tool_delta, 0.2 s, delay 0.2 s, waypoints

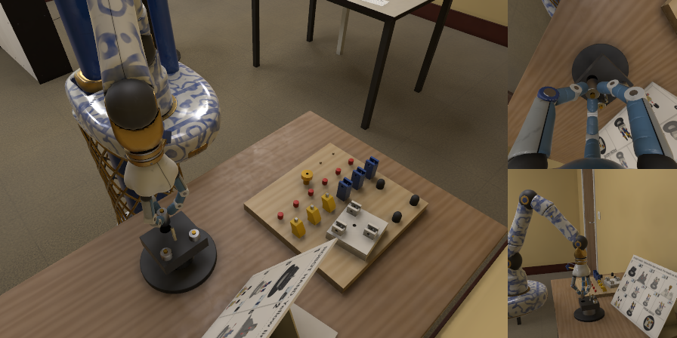R -188 575 459, -2 100 0, 80 1 -60, 16, tips 0 -16 145, 14 8 145, -14 8 145. Base. Camera 704, -1 71 71, 100 2 0

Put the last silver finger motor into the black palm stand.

R499500506500499500486t500513493i483490490m517490490 B500500500
